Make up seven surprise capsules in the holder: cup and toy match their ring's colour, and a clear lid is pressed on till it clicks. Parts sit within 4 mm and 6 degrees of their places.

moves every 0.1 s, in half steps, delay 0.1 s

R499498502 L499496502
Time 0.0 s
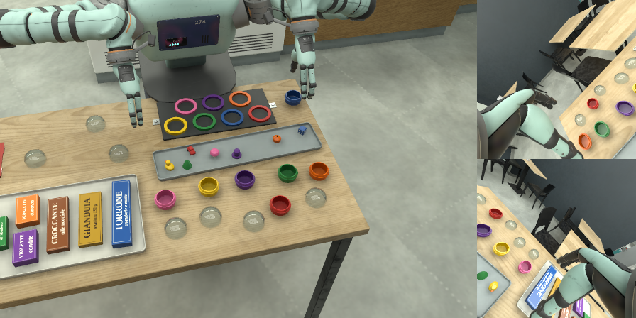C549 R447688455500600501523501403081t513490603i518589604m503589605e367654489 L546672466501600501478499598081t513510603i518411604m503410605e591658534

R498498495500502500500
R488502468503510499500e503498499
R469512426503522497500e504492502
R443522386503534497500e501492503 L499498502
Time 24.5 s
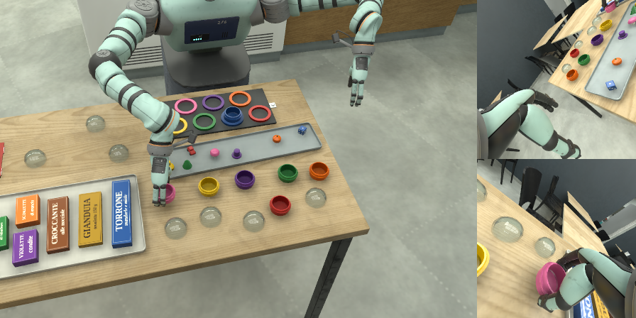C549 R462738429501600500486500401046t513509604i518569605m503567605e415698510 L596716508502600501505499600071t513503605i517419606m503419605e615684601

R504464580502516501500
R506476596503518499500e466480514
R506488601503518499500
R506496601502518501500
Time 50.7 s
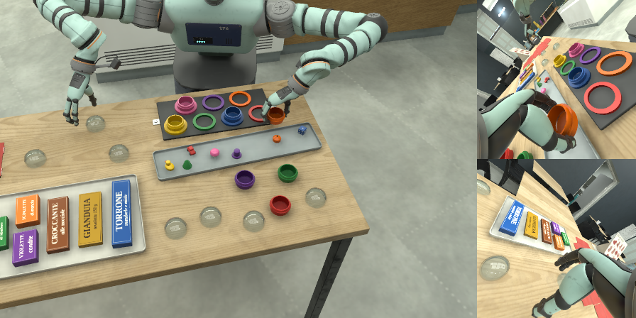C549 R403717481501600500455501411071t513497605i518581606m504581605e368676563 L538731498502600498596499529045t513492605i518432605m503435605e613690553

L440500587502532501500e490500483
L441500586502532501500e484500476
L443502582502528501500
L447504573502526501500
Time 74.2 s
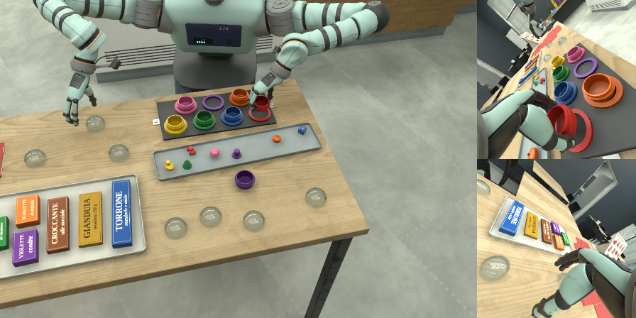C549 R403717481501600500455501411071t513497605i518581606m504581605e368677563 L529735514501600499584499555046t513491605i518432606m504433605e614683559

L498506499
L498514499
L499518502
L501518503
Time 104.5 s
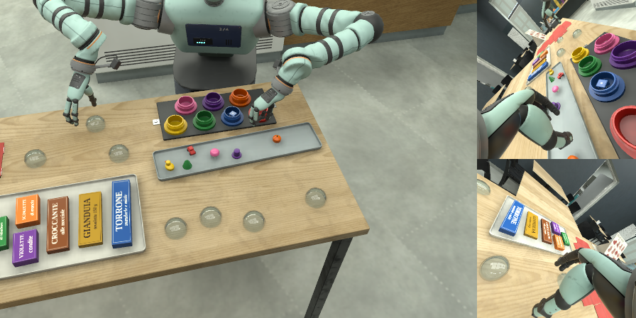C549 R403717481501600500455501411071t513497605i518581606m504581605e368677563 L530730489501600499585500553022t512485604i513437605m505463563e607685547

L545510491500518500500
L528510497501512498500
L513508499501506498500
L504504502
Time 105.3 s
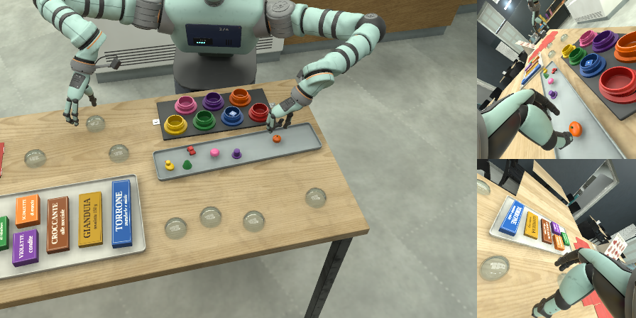C549 R403717481501600500455501411071t513497605i518581606m504581605e368677563 L541733486501600499592499539022t512485604i513437605m505463563e610688550

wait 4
L497498503
hold
L499496502
hold
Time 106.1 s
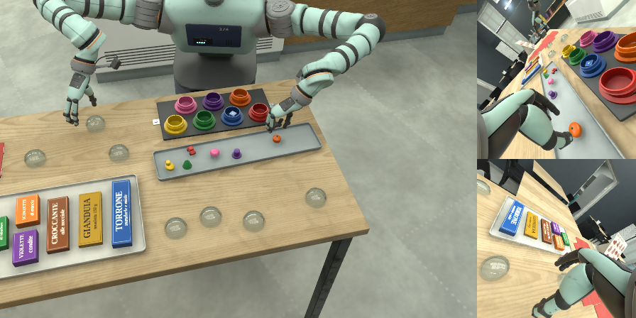C549 R403717481501600500455501411071t513497605i518581606m504581605e368677563 L541733486501600499592499539022t512485604i513437605m505463563e610688550

hold
L501506503
L504516502
L504524502e496506494
L501530503e497506492
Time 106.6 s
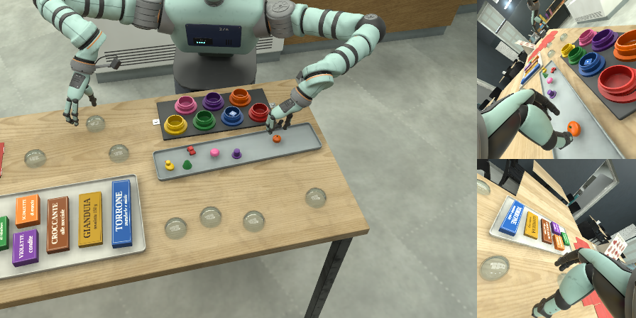C549 R403717481501600500455501411071t513497605i518581606m504581605e368677563 L541735486501600499592499539022t512485604i513437605m505463563e610689549

L501528503
L501522503
L499514502
L501508503
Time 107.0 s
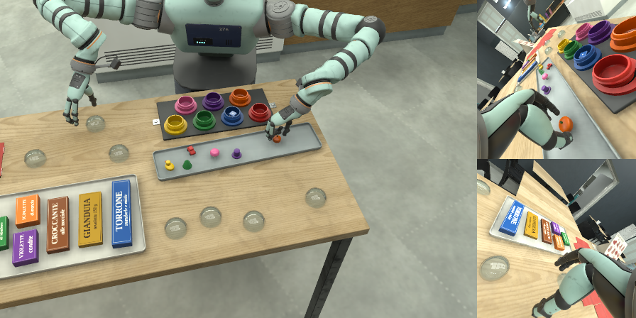C549 R403717481501600500455501411071t513497605i518581606m504581605e368677563 L541742486501600499592499539022t512485604i513437605m505463563e610690549

L501502503
hold
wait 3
Lt500495500i500504500
hold
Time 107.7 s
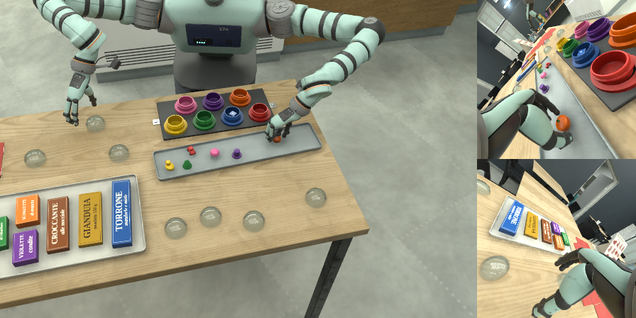C549 R403717481501600500455501411071t513497605i518581606m504581605e368677563 L541743486501600499592499539022t512484604i513437605m505463563e610690549

Li500504500
Lt500497500i500504500
Li500504500
Lt500497500i500504500
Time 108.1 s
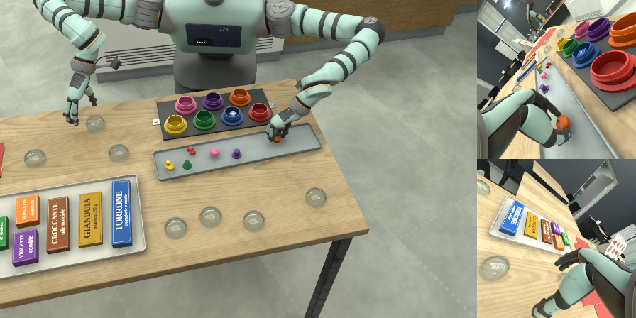C549 R403717481501600500455501411071t513497605i518581606m504581605e368677563 L541743486501600499592499539014t513479604i513442605m506463563e610690549

Lt500497500i500504500
Lt500501500i500501500
Lt500497500i500504499m500500499
Lm500500497
Lt501495499i501505499
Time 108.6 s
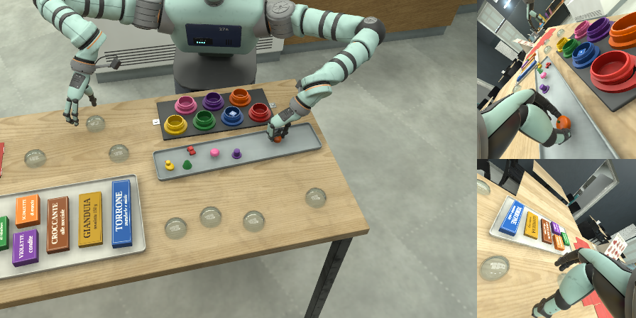C549 R403717481501600500455501411071t513497605i518581606m504581605e368677563 L541743486501600499592499539012t513479604i513445605m506463562e610690549

Lm500500497
Lt500495499m500500497
hold
Lm500500498
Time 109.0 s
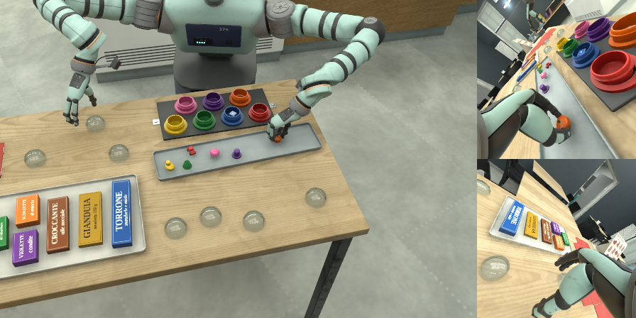C549 R403717481501600500455501411071t513497605i518581606m504581605e368677563 L541743486501600499592499539011t513478604i513445605m506463559e610690549

L499494502
L499484502
L498470506500502500500
L494454513500508500500
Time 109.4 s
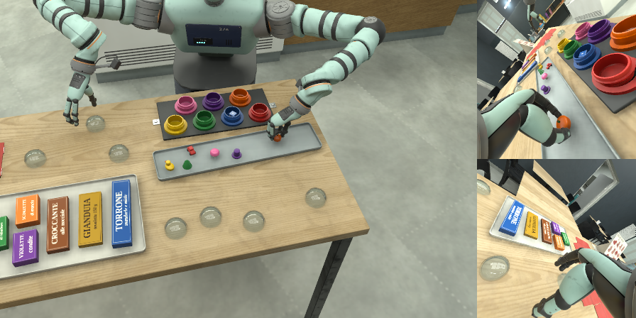C549 R403717481501600500455501411071t513497605i518581606m504581605e368677563 L541741486501600499592499539011t512478604i513445605m506463557e610690549

L481450533500516500500
L463458560500522500500
L451470577500526500500
L447482586500526500500
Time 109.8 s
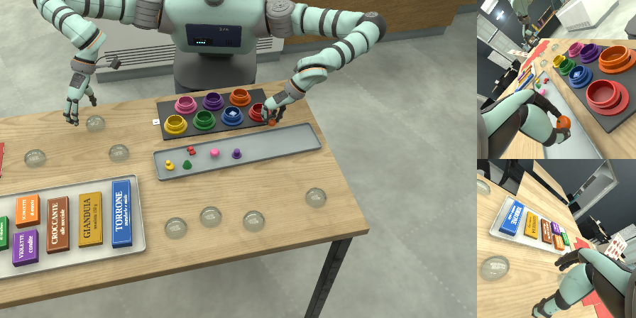C549 R403717481501600500455501411071t513497605i518581606m504581605e368677563 L537733493501600498596499528011t512478604i513445605m506463557e610687551

L446492590500528500500e492490494
L445496592502528501500e491492490
L448498591502528501500e487496484
L450498585502526501500e483492479
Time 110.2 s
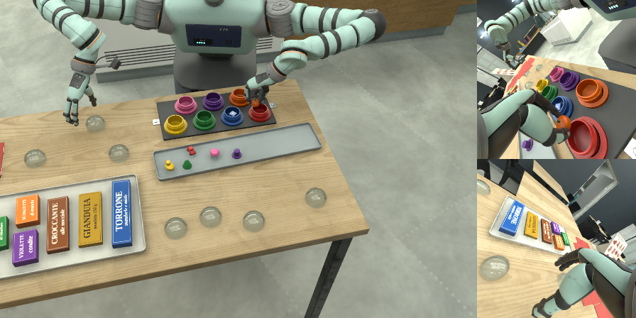C549 R403717481501600500455501411071t513497605i518581606m504581605e368677563 L523731515501600498600499506011t512478604i513445605m506463557e610685551

L457500575502524501500e482494477
L466504559502520501500e483502475
L476508540502512501500t502495499
L489512521502506501500
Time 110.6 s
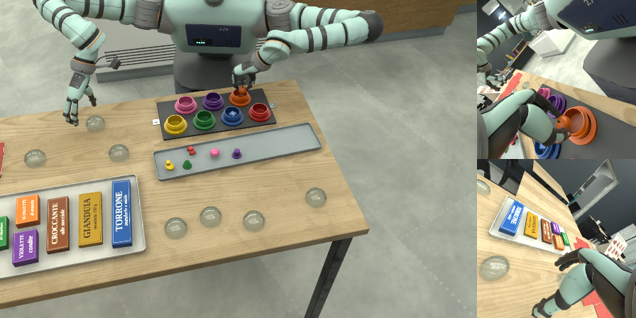C549 R403717481501600500455501411071t513497605i518581606m504581605e368677563 L514732529501600498599499489011t512478604i513445605m506463557e606684547

L496510509
hold
hold
hold
hold
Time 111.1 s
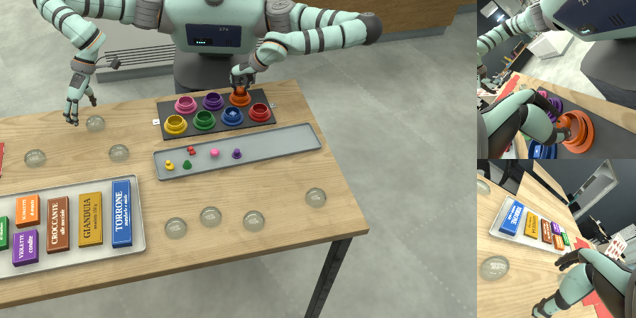C549 R403717481501600500455501411071t513497605i518581606m504581605e368677563 L513734530501600499599499488011t514478604i513445605m506463557e606684545

hold
L500504500
L498508499
L500510500
L502510501
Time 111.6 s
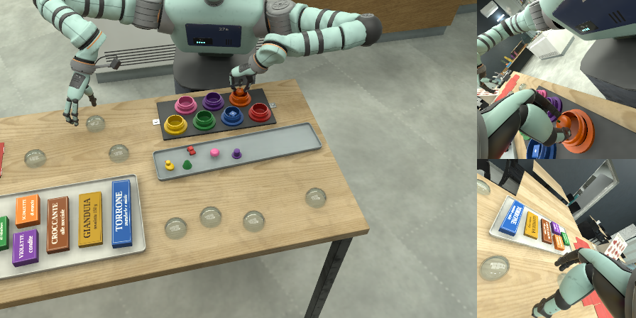C549 R403717481501600500455501411071t513497605i518581606m504581605e368677563 L513735530501600499599499488011t514478604i513445605m506463557e605685544

L501508503
L501504503
hold
L499498502t499495499
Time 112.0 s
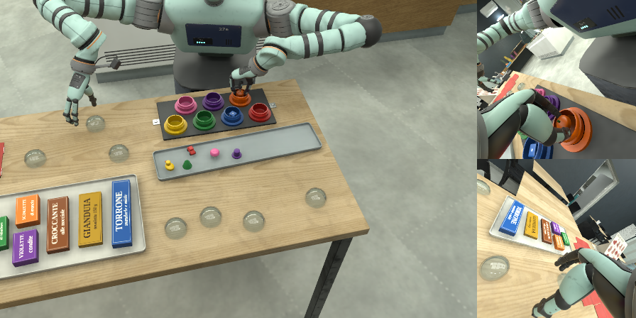C549 R403717481501600500455501411071t513497605i518581606m504581605e368677563 L513737530501600499599499488011t514478604i513445605m506463557e605686544

hold
hold
Lt500497499i500503499
Lt501499500i500501500
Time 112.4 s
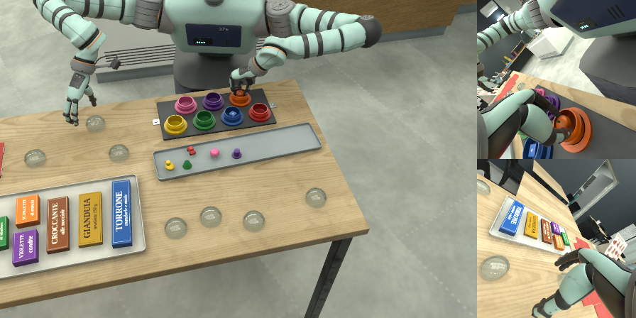C549 R403717481501600500455501411071t513497605i518581606m504581605e368677563 L513737530501600499599499488011t512478604i513445605m506463557e605686544

Lt500501500i500499500
Lt500501500
Lt500502500i500498500
Lt500503500i500497500
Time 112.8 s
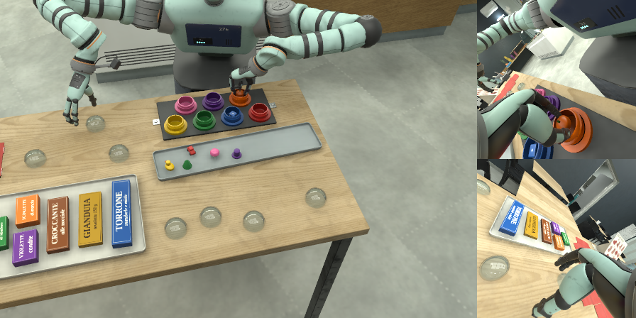C549 R403717481501600500455501411071t513497605i518581606m504581605e368677563 L513737530501600499599499488012t513479604i513444605m506463557e605686544

Lt500506500i500494500
Lt500506500i500493500
Lt500507500i500492500
Lt500507501i500492501
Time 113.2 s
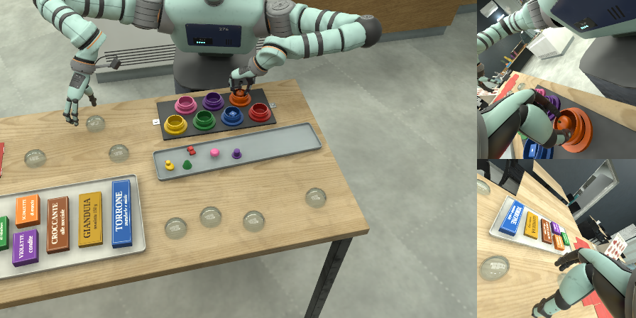C549 R403717481501600500455501411071t513497605i518581606m504581605e368677563 L513737530501600499599499488014t513480604i514444604m506463557e605686544

Lt500507501i500491502
L501494503t500507501
L501488503i499491502
L501480503t499508501i499492501
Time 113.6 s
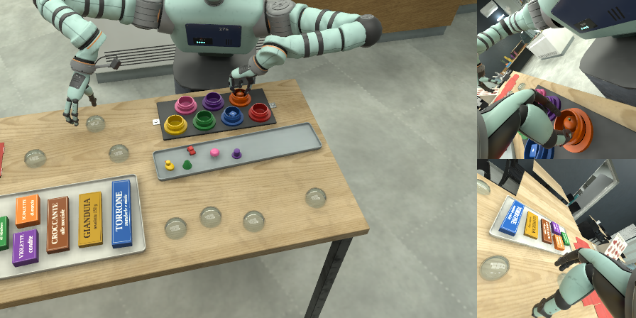C549 R403717481501600500455501411071t513497605i518581606m504581605e368677563 L513736530501600499599499488019t514483604i514439606m506463557e605686544

L502470501t499501500i499499499m500500501
L501472503t500497500i500503499m500500503
L501482503t500496500i500504500m500500504
Lt500497500i500502500m500500504
